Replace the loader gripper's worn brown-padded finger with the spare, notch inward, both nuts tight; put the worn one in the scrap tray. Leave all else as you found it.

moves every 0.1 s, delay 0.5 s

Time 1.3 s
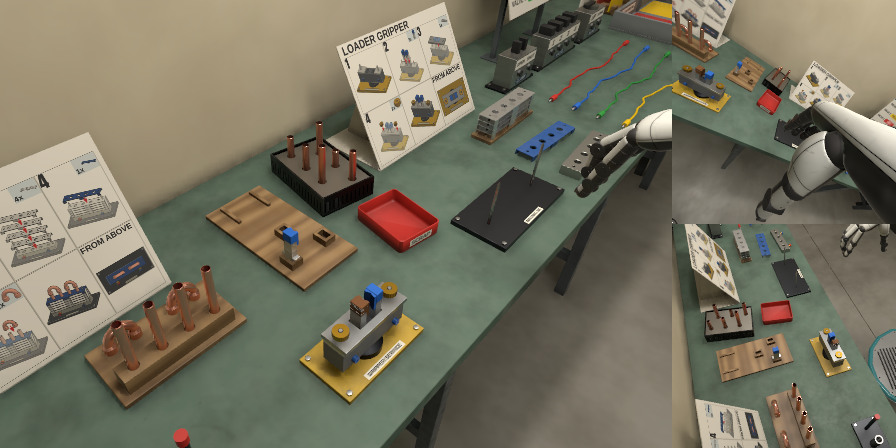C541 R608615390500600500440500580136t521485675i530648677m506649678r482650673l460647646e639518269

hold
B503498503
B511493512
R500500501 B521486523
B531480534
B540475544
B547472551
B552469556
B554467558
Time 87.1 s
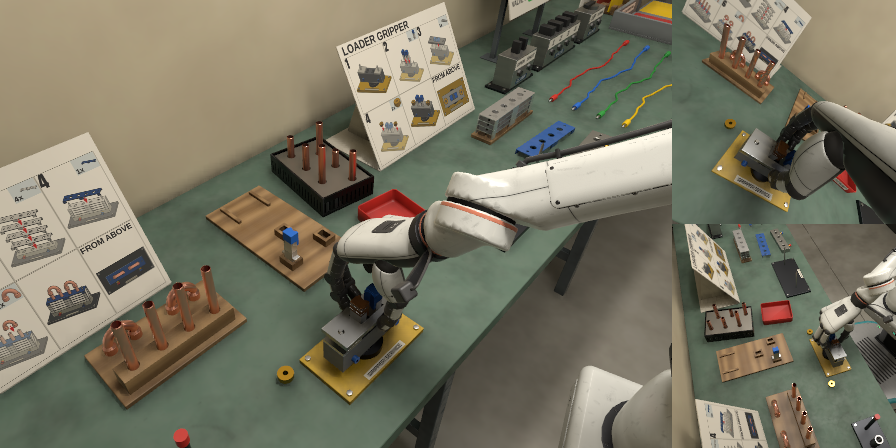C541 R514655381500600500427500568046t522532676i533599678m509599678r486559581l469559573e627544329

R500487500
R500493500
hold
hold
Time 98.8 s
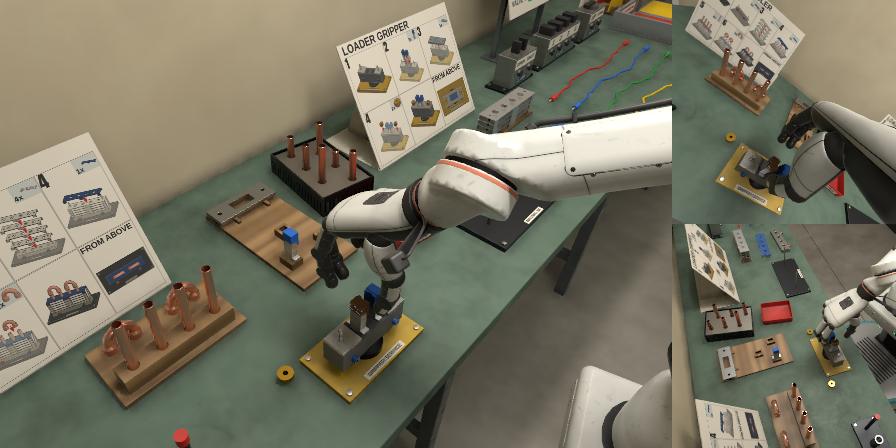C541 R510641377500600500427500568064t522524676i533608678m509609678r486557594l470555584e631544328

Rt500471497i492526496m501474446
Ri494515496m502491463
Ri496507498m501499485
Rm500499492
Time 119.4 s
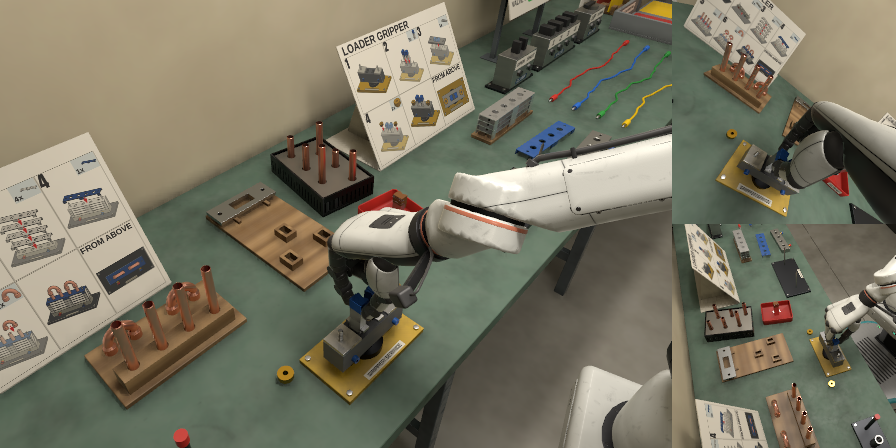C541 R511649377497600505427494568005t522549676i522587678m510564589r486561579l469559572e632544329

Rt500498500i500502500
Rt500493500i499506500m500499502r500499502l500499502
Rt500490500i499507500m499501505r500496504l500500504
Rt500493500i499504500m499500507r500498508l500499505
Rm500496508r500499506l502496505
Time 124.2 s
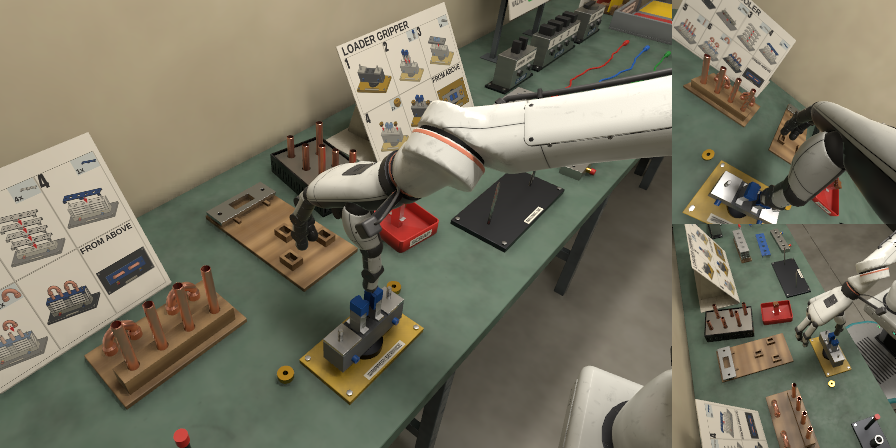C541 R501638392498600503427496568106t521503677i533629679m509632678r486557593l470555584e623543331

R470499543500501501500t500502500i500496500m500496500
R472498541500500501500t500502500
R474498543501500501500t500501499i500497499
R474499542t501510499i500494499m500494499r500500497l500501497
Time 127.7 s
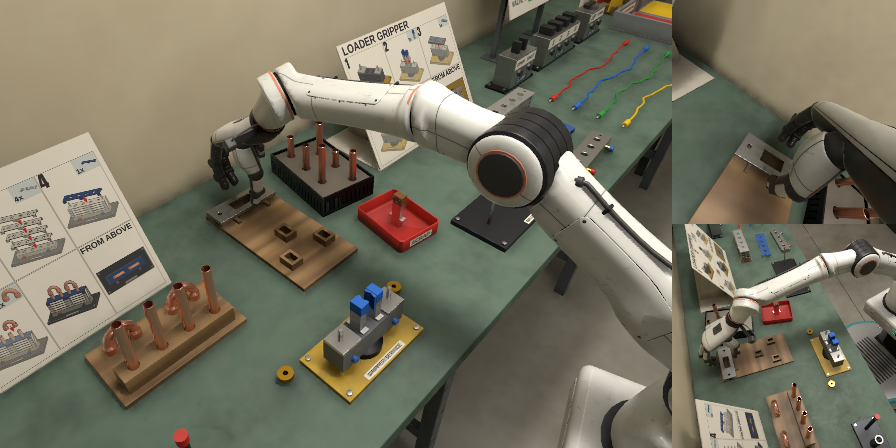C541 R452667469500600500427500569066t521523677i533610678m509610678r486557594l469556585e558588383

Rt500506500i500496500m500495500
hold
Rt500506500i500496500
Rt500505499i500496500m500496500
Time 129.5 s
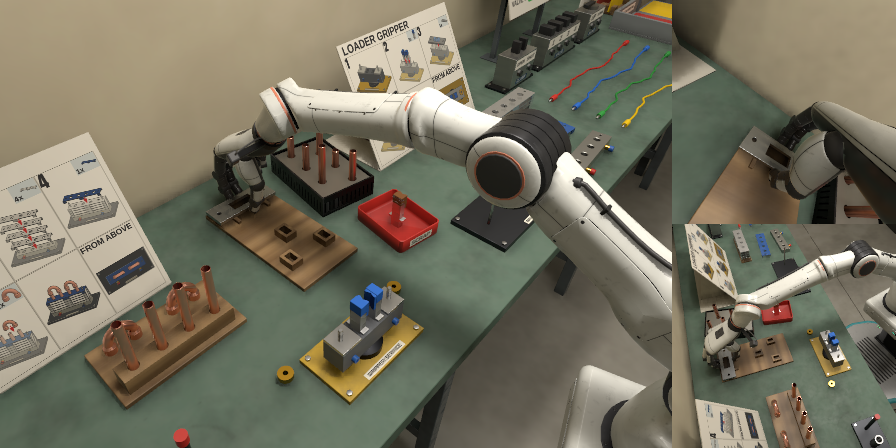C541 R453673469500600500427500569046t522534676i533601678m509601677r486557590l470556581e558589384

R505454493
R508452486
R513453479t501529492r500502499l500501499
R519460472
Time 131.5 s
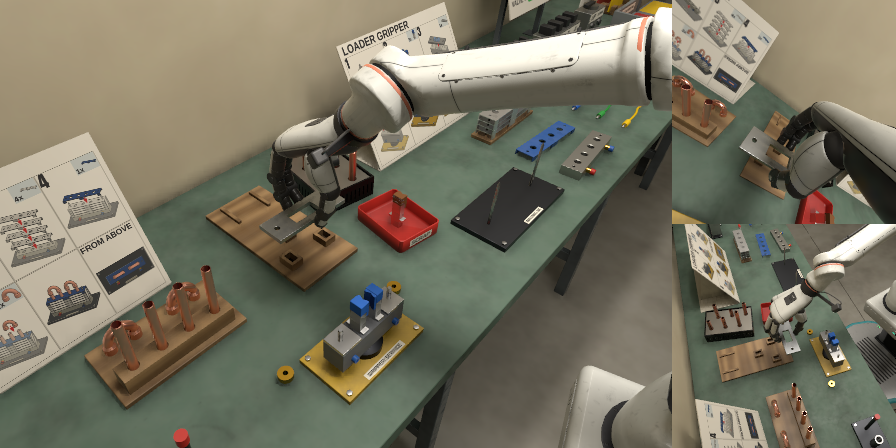C541 R491637416499600502427498569046t521534676i533601678m508601678r485561579l469560573e603544342

R528510464
R520513474
R510514487
R503511495
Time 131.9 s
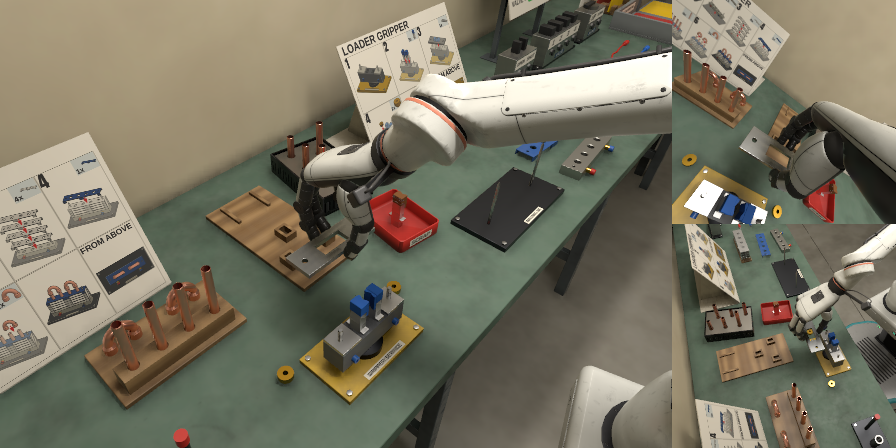C541 R503637397499600502427498569046t521534676i533601678m508601678r485561579l469560573e619543332

R500505499498499499500
hold
R501500500
hold
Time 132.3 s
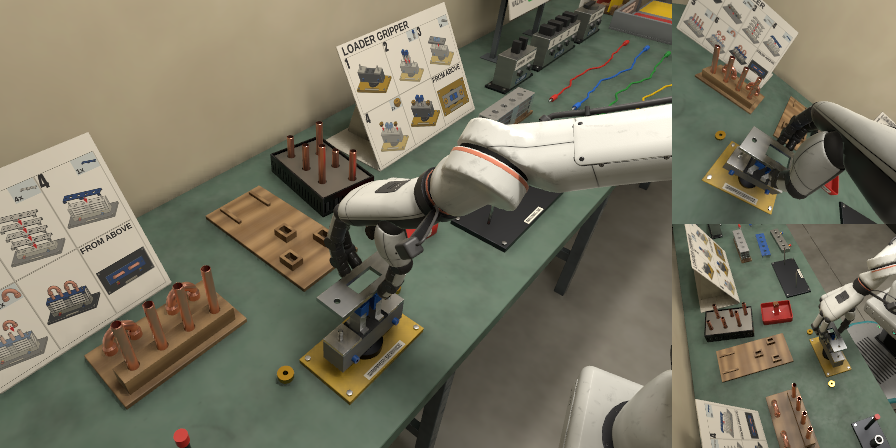C541 R514641382499600502427498569046t521534676i533601678m508601678r485561579l469560573e634545326

R500500501
R500500502500499500500
R500502502
R500504501
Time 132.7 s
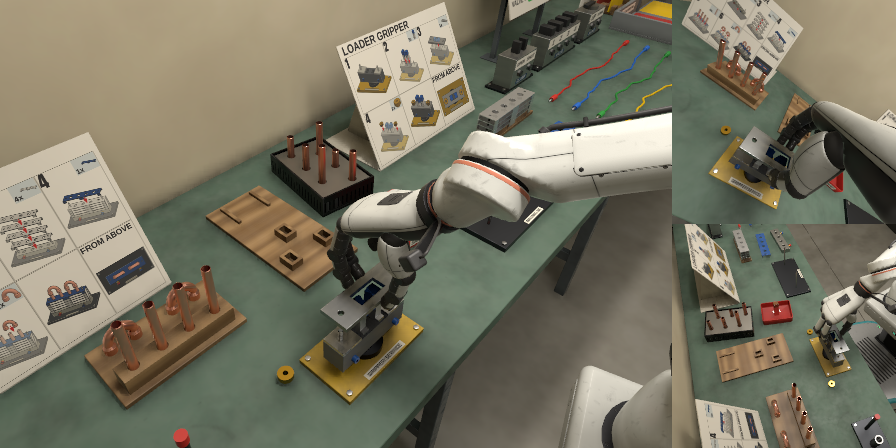C541 R515644381500600500427500568046t521534676i533601678m508601678r485561579l469560573e633545327

R500505500
R500506500
R500505501
hold
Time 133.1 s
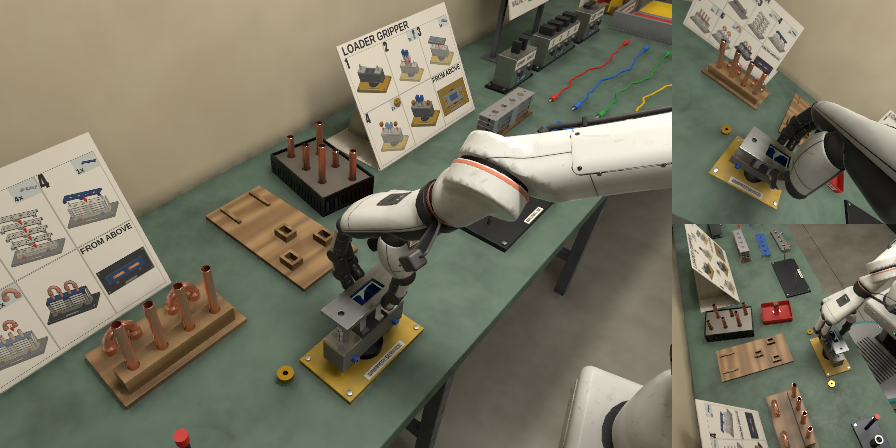C541 R515644381500600500426500567046t521534676i533601678m508601678r485561579l469560573e633545327

hold
hold
hold
hold
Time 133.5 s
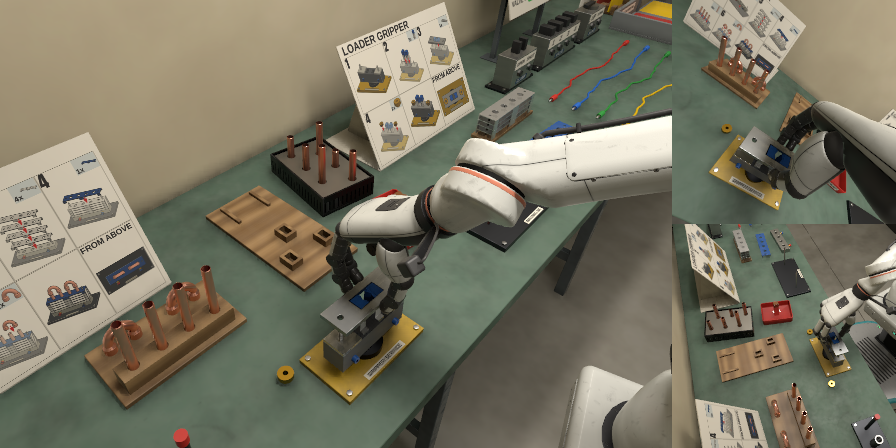C541 R515647381500600500426501567046t521534676i533601678m508601678r485561579l469560573e632544327

R501499501
hold
R500500501
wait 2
R501503501
R501507501
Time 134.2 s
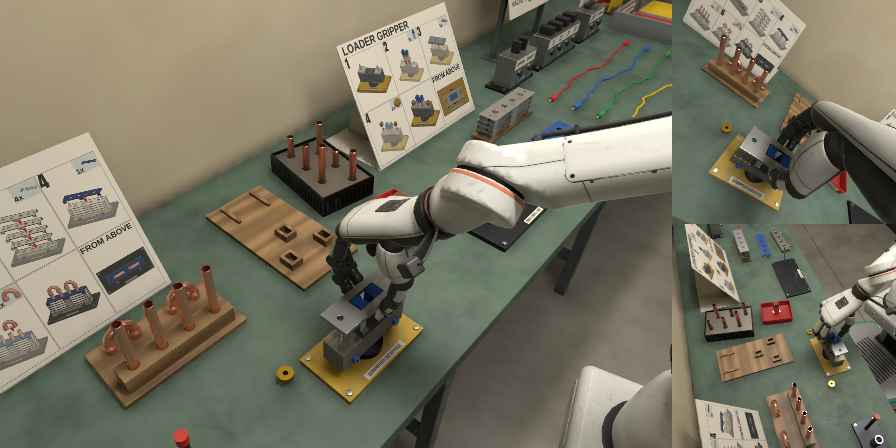C541 R515647381500600500426500567046t521534676i533601678m508601678r485561579l469560573e631544327

R501509500t501528492i499485496m500485495
R501509500
R501508500
R501508500
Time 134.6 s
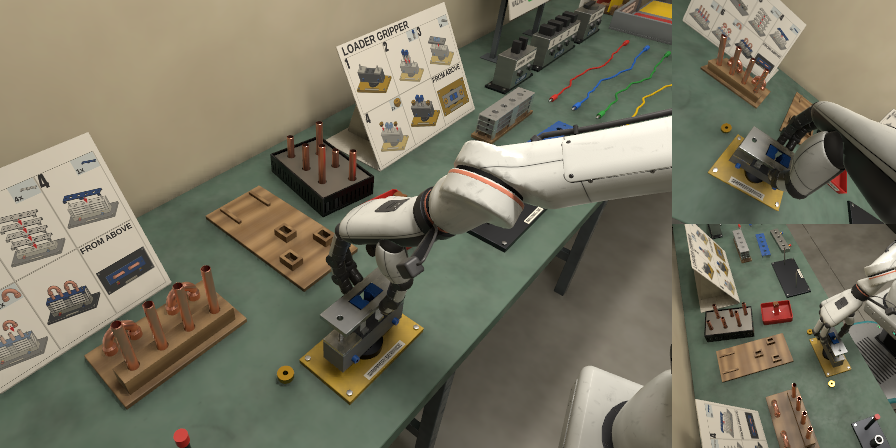C541 R515648382500600500426500567046t521534676i533601678m508601678r485561579l469560573e631544327

R500509500
R500512500
R501513500
R501510500
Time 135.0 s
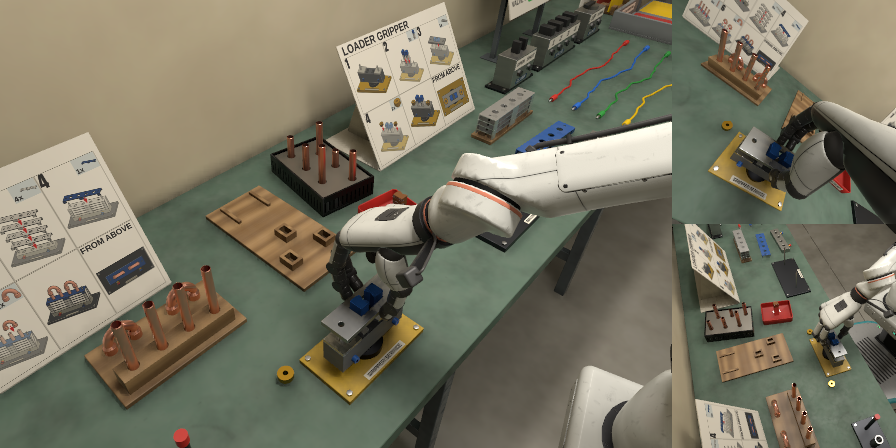C541 R515652382500600500426500568046t520533676i533600678m509601678r485561579l469560573e630544328

R501505500
hold
hold
Rt501522495i499490498m500489497
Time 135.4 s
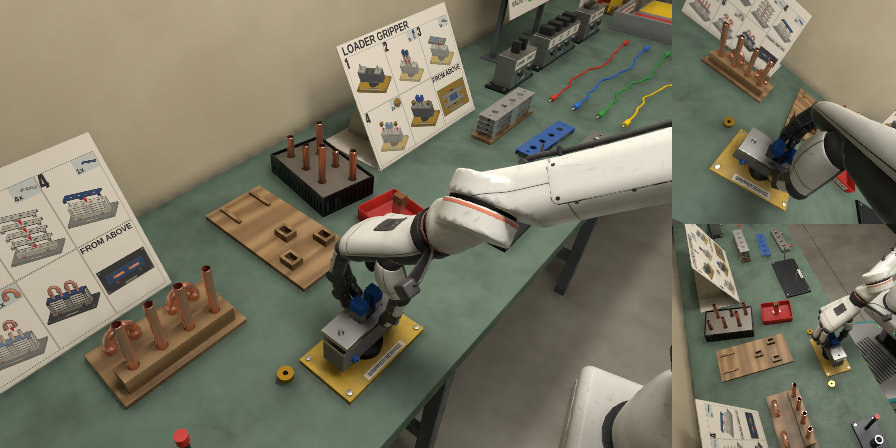C541 R515656382501600500426501568046t521533676i533600677m509600677r485561579l469560573e627544329

Rt500508499i500497499m500496499
Rt500499500i500501500m500501500
R501500500t500499500i500501500m500501500
Rt500499500i500502500m500502500
Rt500498500i500502500m500502500
Rt500494500i500506500m500505500r500499502l500499502
Rt500493500i500506500m500506500r500500505l500500504
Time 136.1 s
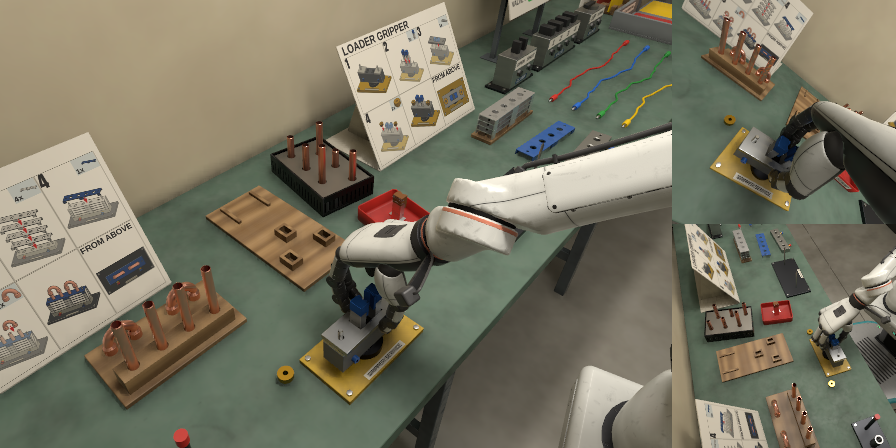C541 R515659382500600500426500568048t521532676i534601677m509601677r485561579l469560573e626543329

Rt500495500i500504500m500504500r500497508l501498505
Rr500499504l502497508
R500499501t501500500r500496506l502497505
R500495501r500497505l501498504
R499490500r500498505l500500503
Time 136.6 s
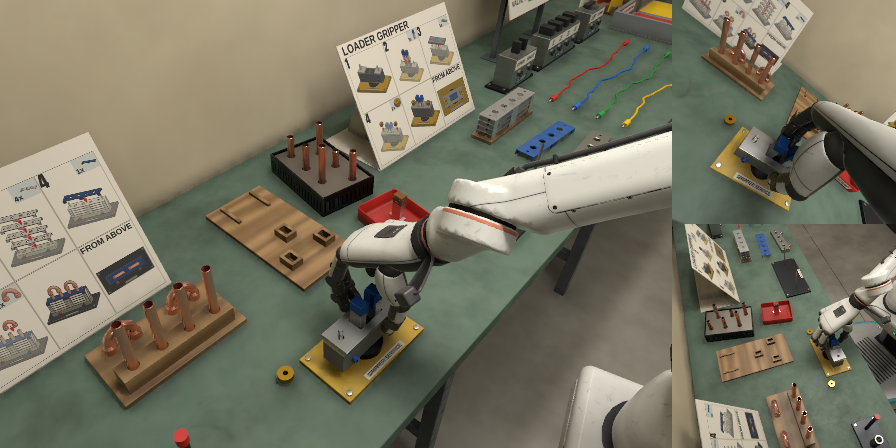C541 R515659381500600500426500568058t521527676i534606678m509606678r486561581l468559574e626543329

R498481500l500500503
R498474500r500501502
R498470500
R498470500r500501501
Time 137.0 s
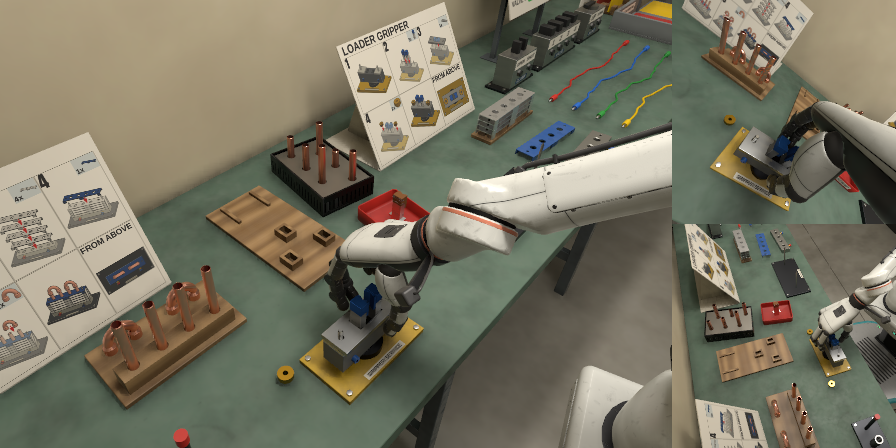C541 R515659382500600500426500567063t521524676i534609678m509609678r486558587l470556581e626543329

R499478500
R500486500
hold
hold
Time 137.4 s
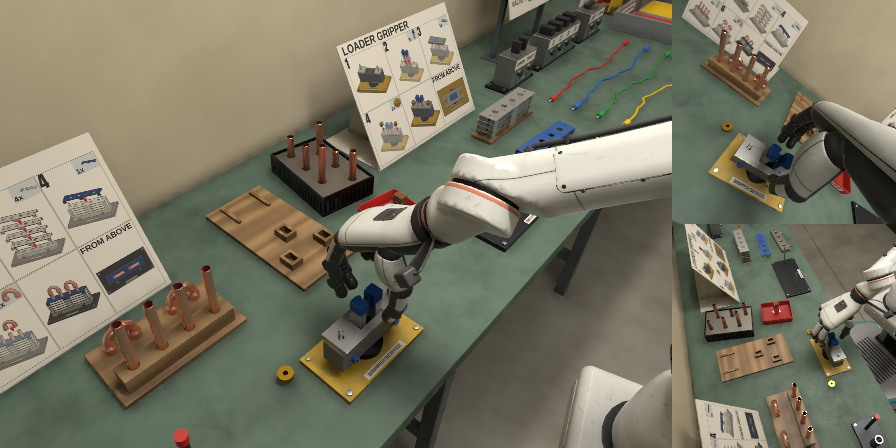C541 R514649382500600500426500568063t521524676i534609678m509609678r486557593l469556585e629544328

hold
hold
hold
Rt500496501i499506502m499494498
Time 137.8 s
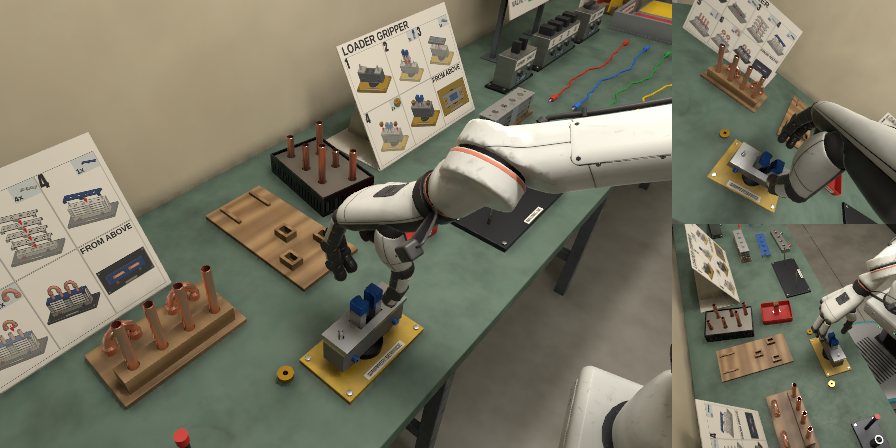C541 R514641382500600500426500568063t521524676i534609678m509609678r486557594l469556585e633545327

Rt500484502i496519503m498472482
Rt500472501i493526501m498461459
Rt500468498i492530497m501463441
Rt500476497i492521496m501483451
Ri497511497m501495473
Ri497502499m501500490
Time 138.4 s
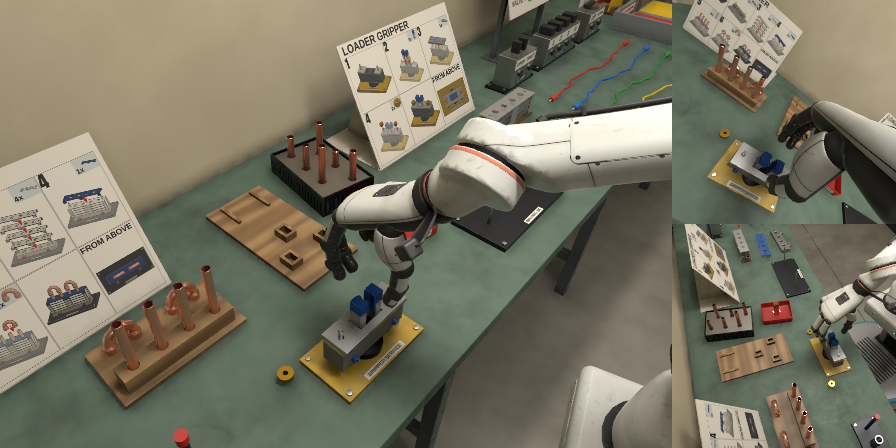C541 R514641382500600500426500567064t521523677i533610678m509607677r486557594l469556585e633545327

hold
hold
hold
R504500506500501500500t500507502i500497501
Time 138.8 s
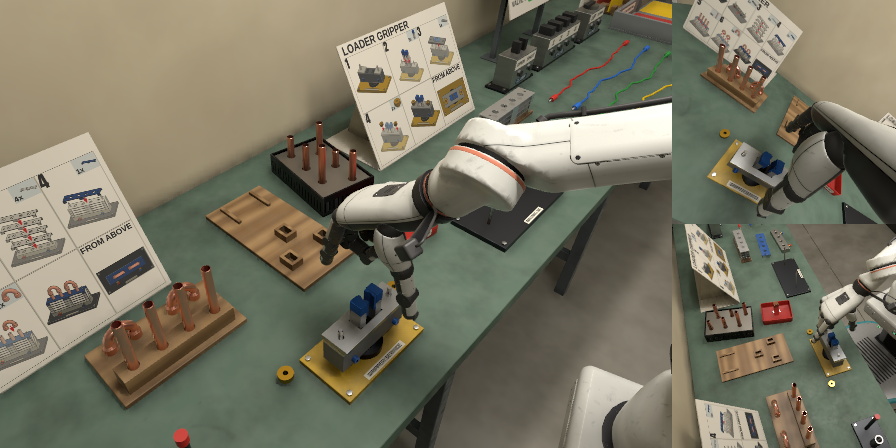C541 R514641382500600500426500568095t521488676i524646677m508562616r486557594l469556585e633545327

R508500514500502500500t500513502i500492502
R512500526500505500500t500515501i500488501
R516502537501508500500t500511500i500489501
R519509543501509500500t500508499i500489499
R521518543500509500500t500511500i500489500
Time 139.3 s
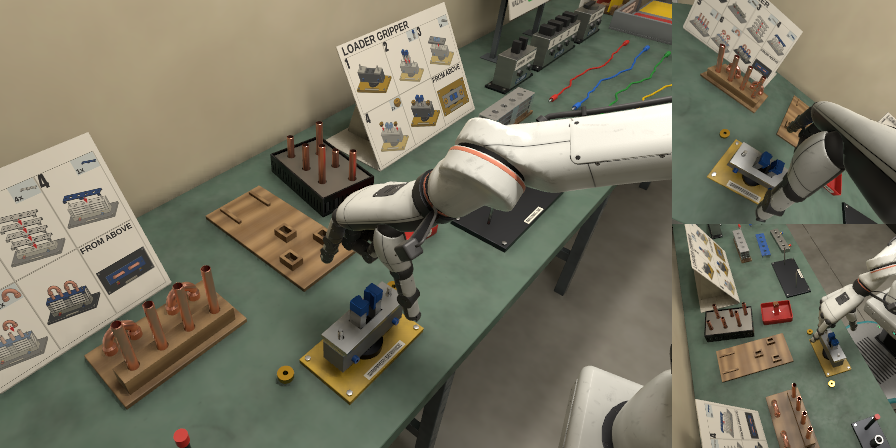C541 R514641382500600500426500567099t521484675i521648676m509562606r486557594l469556585e633545327

R520528540501508500500t500512500i500489500
R517536534501507500500t500512500i500488500
R512541523501505500500t500510500i500488500
R507540512502503499500t500509500i500488500
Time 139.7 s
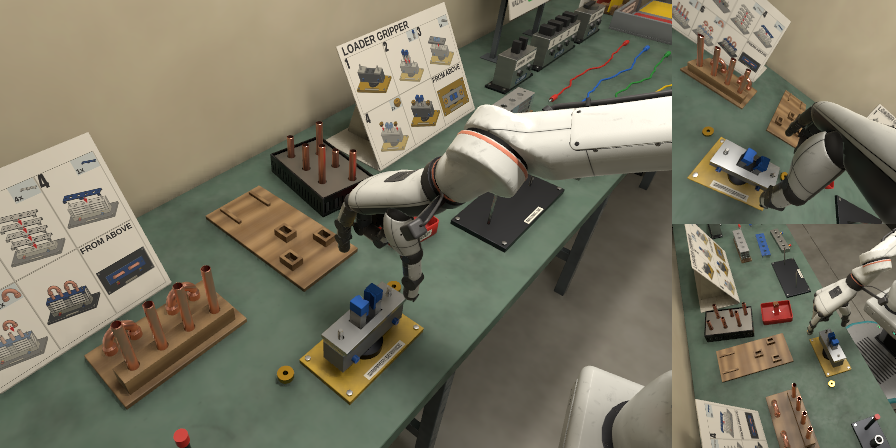C541 R519642392500600500431500573077t521500677i521635678m509562606r486557594l469556585e631544325

R504532504t500509500i500488500
R501519500t500509500i500488500
R501508499t500509500i500488500
Rt500510500i500495500
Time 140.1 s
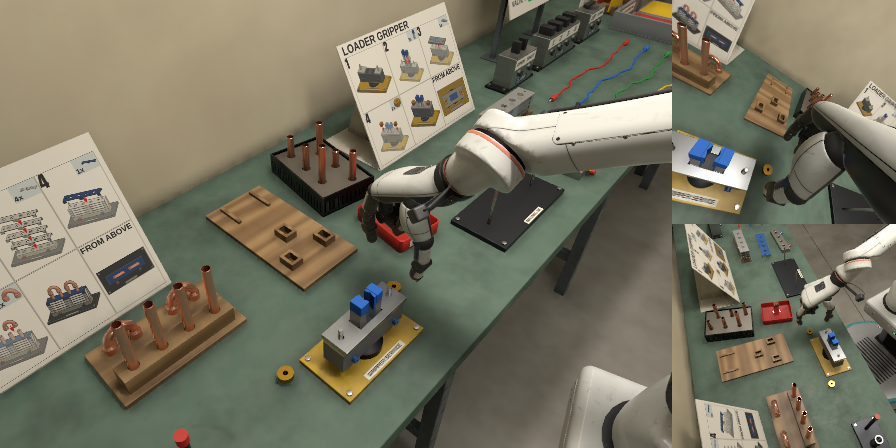C541 R527653409500600499440501580056t521514677i521621678m509562606r486557594l469556585e623543328

R501499500t500509500i500495500
Rt500502499i500495499m500500499l501500499
R500500500t500501500i500497500l501500500
Rt500502500i500498500
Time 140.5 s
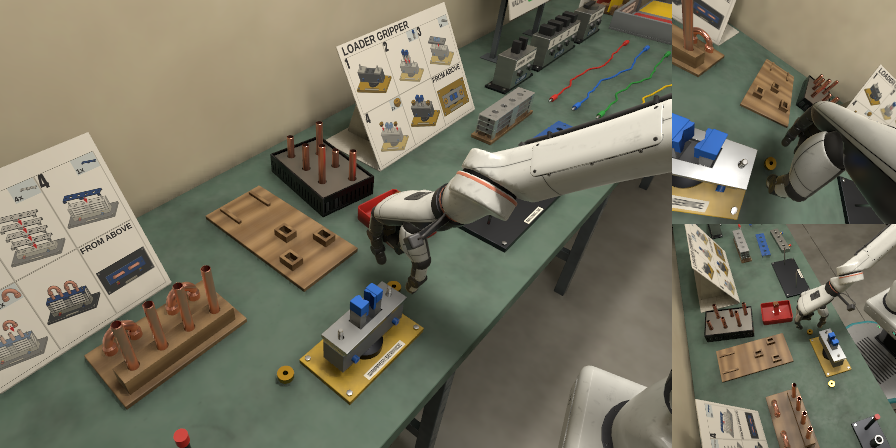C541 R529667412501600499442501582037t521525677i522605678m509562606r486557594l469556585e616543334

R500503499t500501500i499500500m500500501
R500507498t500502500i500497500
R501514498i499500500
R501517499
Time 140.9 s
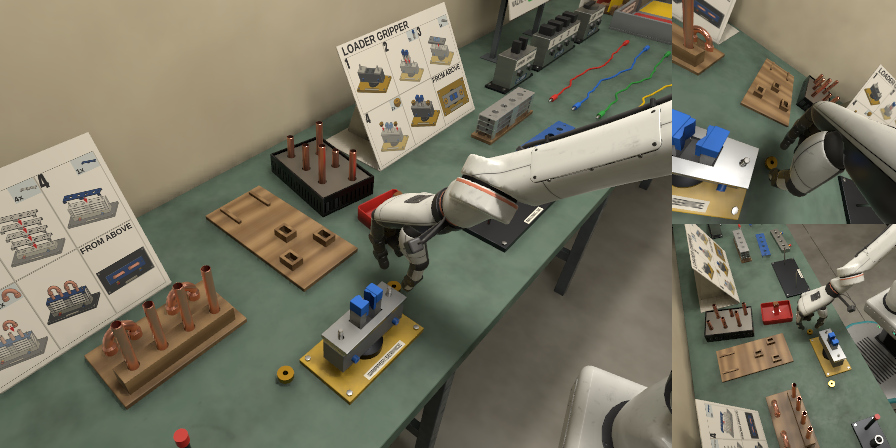C541 R529667412501600500442500582023t521535677i522597678m509562606r486557594l470556585e616543334

R501515499i500501500
R501509499
R501504500
R501501500
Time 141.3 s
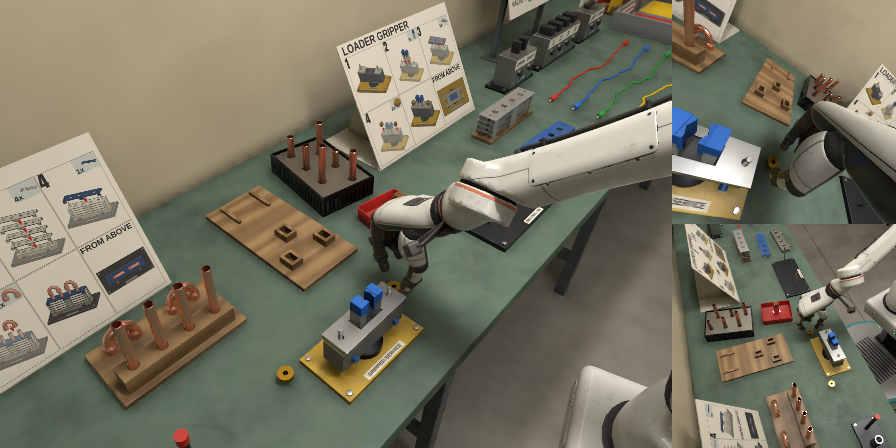C541 R529669411501600500442500582021t521536677i522596678m509562605r486557594l470556585e615543334

hold
Rt500503500i500498500
Rt500505500i500496500
Rt500505500i500495500
